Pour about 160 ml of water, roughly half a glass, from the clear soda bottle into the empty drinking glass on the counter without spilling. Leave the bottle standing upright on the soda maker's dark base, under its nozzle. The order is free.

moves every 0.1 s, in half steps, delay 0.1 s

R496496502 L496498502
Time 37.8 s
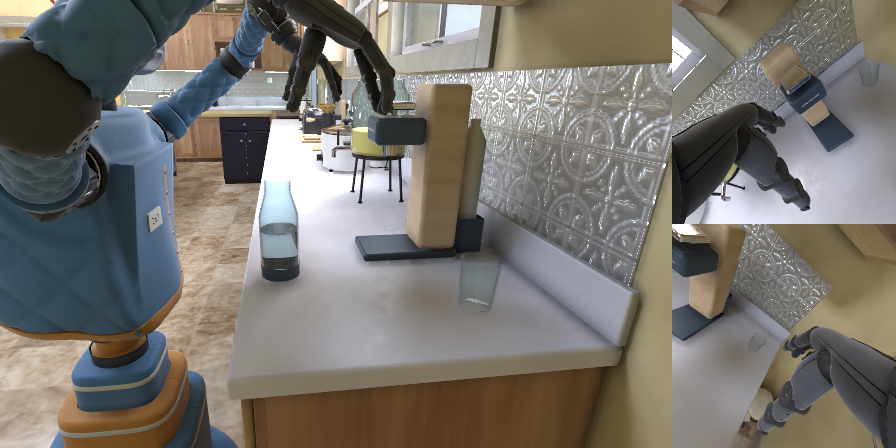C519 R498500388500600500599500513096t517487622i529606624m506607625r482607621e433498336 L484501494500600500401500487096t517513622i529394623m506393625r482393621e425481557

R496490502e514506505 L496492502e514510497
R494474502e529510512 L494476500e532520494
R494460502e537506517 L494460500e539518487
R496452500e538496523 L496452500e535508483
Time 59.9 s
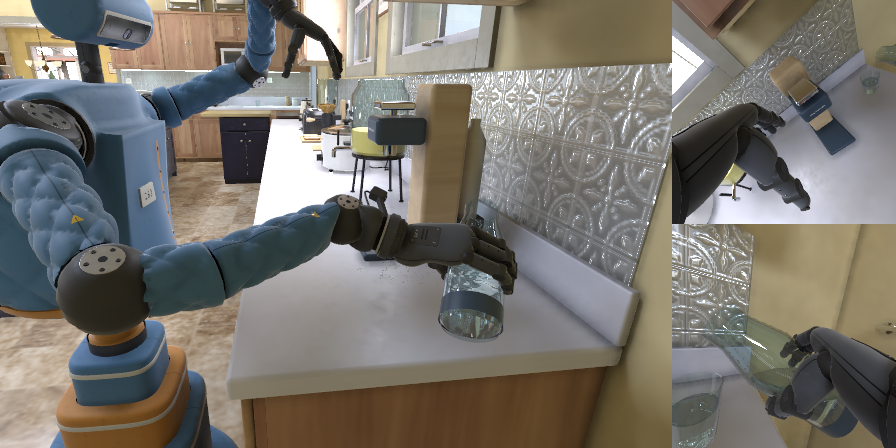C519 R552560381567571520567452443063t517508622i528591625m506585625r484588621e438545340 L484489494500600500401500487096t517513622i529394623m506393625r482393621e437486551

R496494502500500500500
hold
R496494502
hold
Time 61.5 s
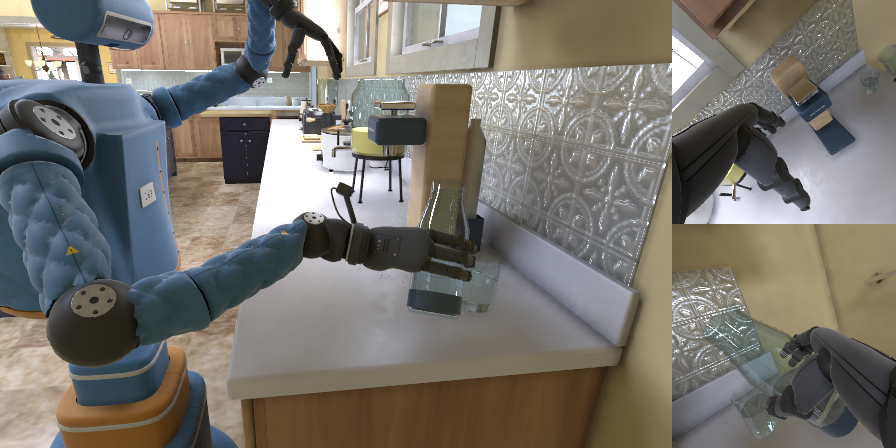C519 R542559397579541546559471425063t517509622i528591625m506585625r484589621e432557342 L484489494500600500401500487096t517513622i529394623m506393625r482393621e437486551

R466496551531502486500e490546533
R462494557531502486500e489550539
R457494565533500486500e482564555
R449496578531500488500e470584584
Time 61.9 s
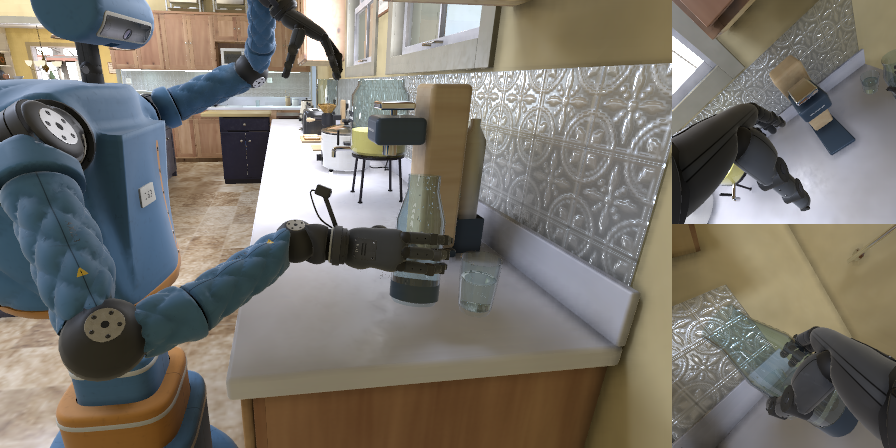C519 R534558409583516553555486417063t516509622i528591625m506585625r484589621e427571352 L484489494500600500401500487096t517513622i529394623m506393625r482393621e437486551

R444496586527502490500e465584599
R440496590520504493500t505544490e474560590
R440496590510504495500e485540577
R440496590504502498500e489530573
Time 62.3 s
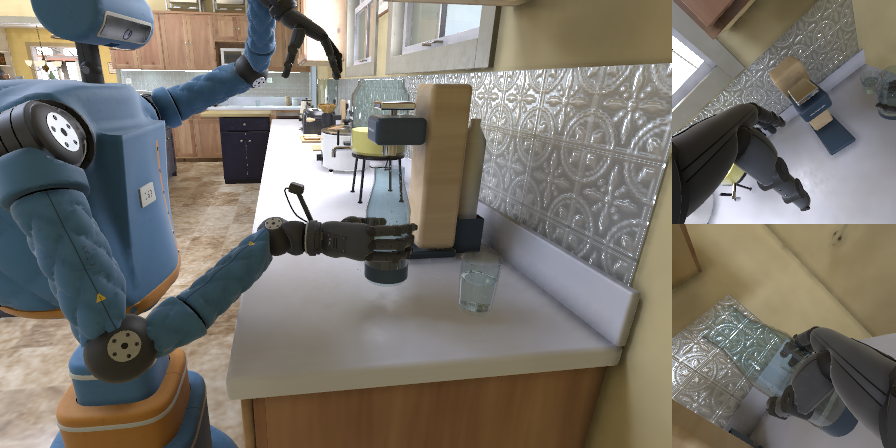C519 R522558428585501553553498415063t516509622i528591625m506585625r484589621e421585371 L484489495500600500401500487096t517513622i529394623m506393625r482393621e437486551

R440496592e491526573
R440496592500502500500e491520575
R440496590e497512570
R440496590500502500500e499506568
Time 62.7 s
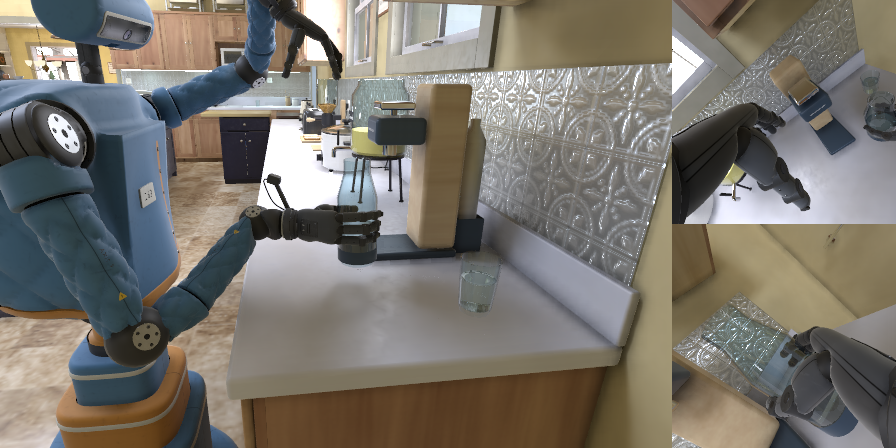C519 R511558445586500551551499414063t516509622i528591625m506585625r484589621e419590384 L484489495500600500401500487096t517513622i529394623m506393625r482393621e437486551

R444496592e495504577
R461498595500502500500e498500584
R485504593e508490584
R519508575500502500500e538474557
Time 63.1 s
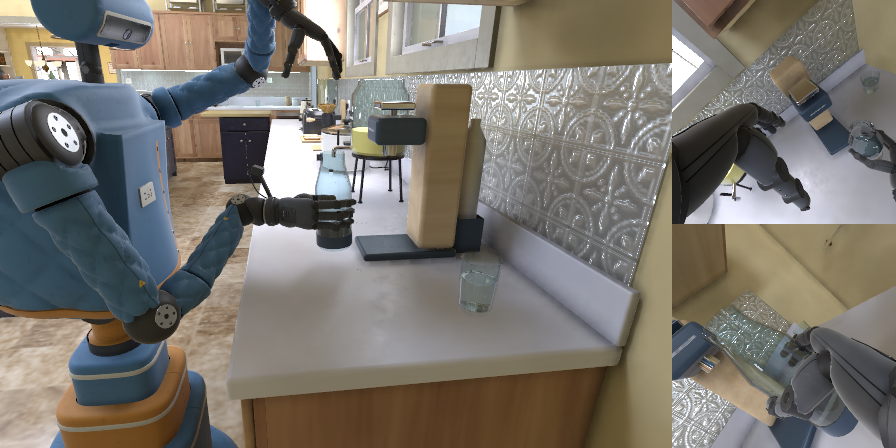C519 R500558466587500550550499413063t516509622i528591625m506585625r484589621e418591401 L484489495500600500401500487096t517513622i529394623m506393625r482393621e437486551

R547508547e564462528
R552506520e561464508
R541504507e538476501
R520500501t506544490
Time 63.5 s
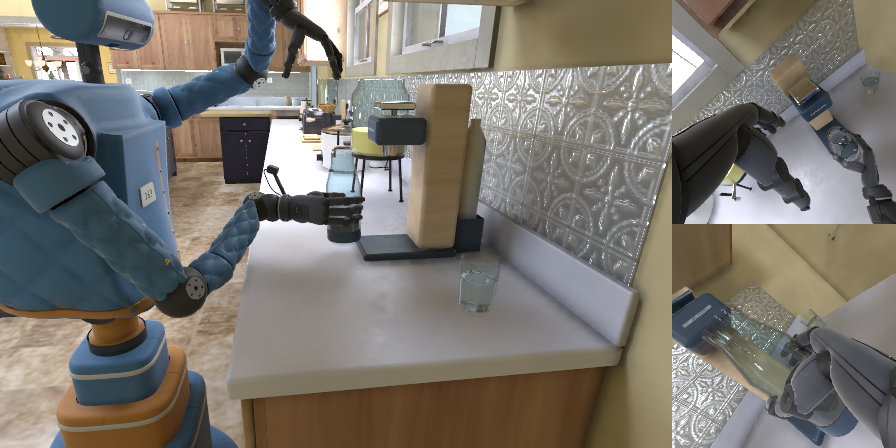C519 R508561478588499548548499412063t516509622i528591625m506585625r484589621e428584409 L484489495500600500401500487096t517513622i529394623m506393625r482393621e437486551

hold
hold
R498496496498500500500
R502496498
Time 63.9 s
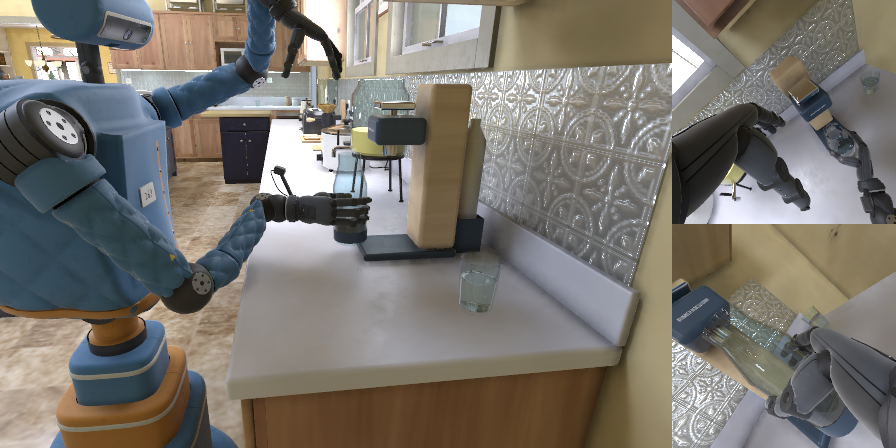C519 R510561478587500549549499413063t517509622i528591624m506585625r484589621e429583409 L484489495500600500401500487096t517513622i529394623m506393625r482393621e437486551

R514498499500500500500
R530502502e524482502
R548502503e538470503
R558500504500498502500e541466507
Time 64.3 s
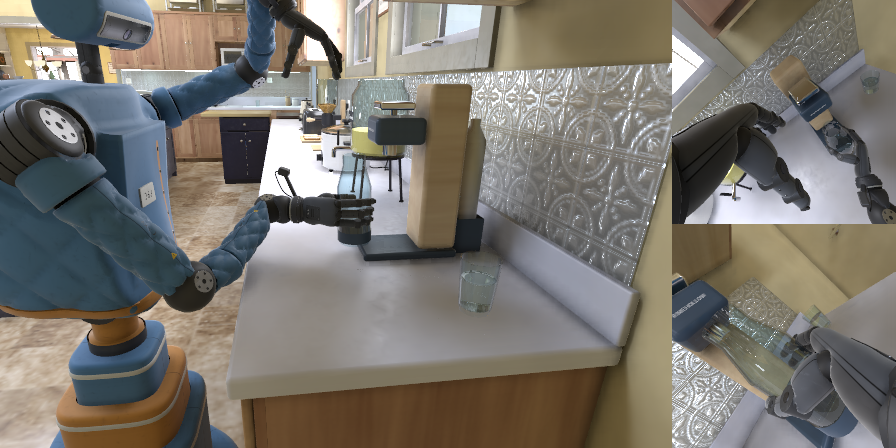C519 R514562479587500549549499413063t517509622i528591624m506585625r484589621e432581409 L484489495500600500401500487096t517513622i529394623m506393625r482393621e437486551

R554500504e539464507
R544498505e539462507
R536494503500500500500e535466508
R528494502e523476510
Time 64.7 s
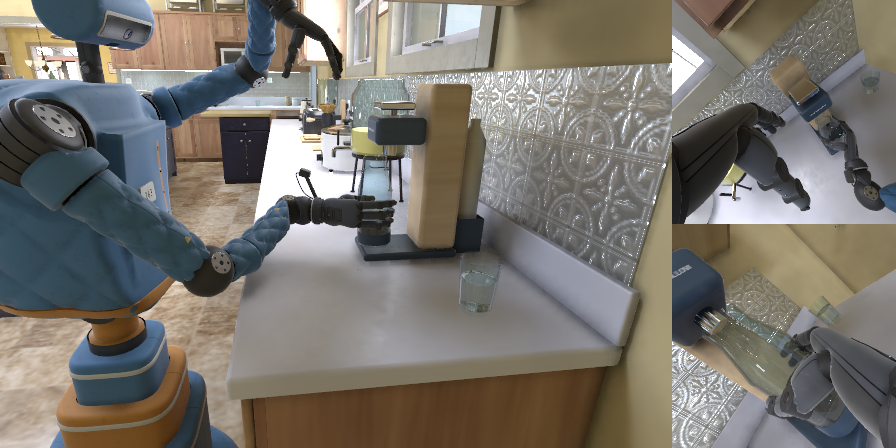C519 R527563480587500549549499413063t517509622i528591624m506585625r484589621e442572411 L484489495500600500401500487096t517513622i529394623m506393625r482393621e437486551

R520496501e509488513
R514498501e499496514
R508502499e495502514
R502506498e493506511
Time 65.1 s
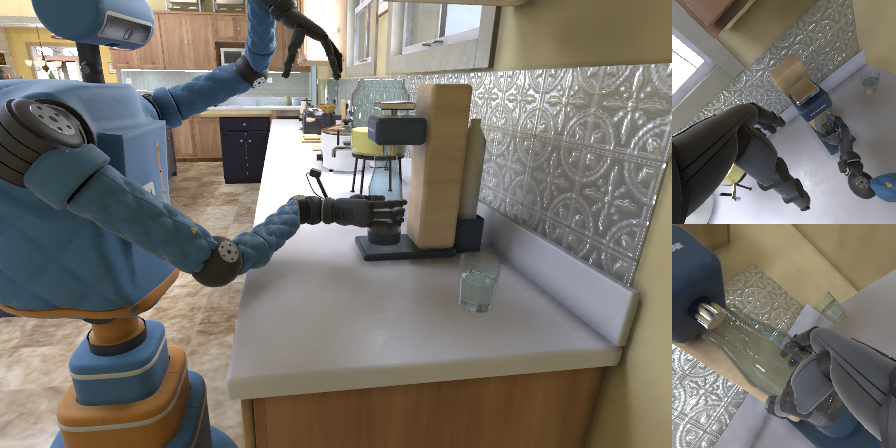C519 R532563481587500549549499413063t517509622i528591624m506585625r484589621e442571413 L484489495500600500401500487096t517513622i529394623m506393625r482393621e437486551

hold
R496502498
hold
hold
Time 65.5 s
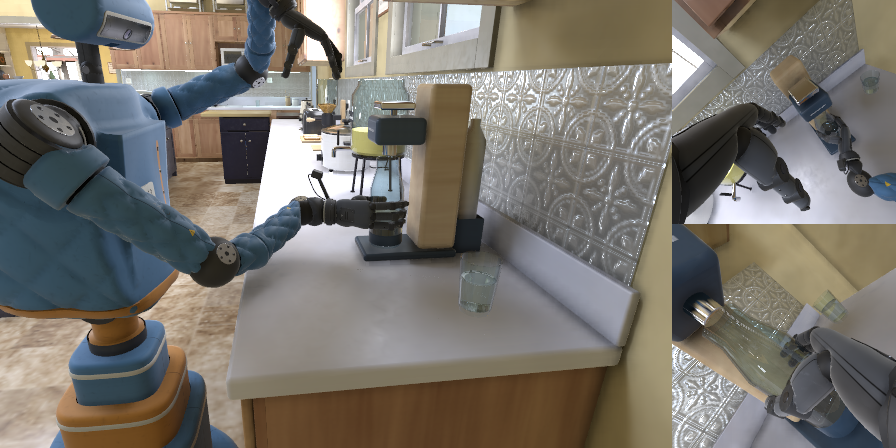C519 R533564481587500549549499413063t518509622i528591624m506585625r484588621e441572414 L484489495500600500401500487096t517513622i529394623m506393625r482393621e437486551

R498496498
Rt502544490r500494500
hold
hold
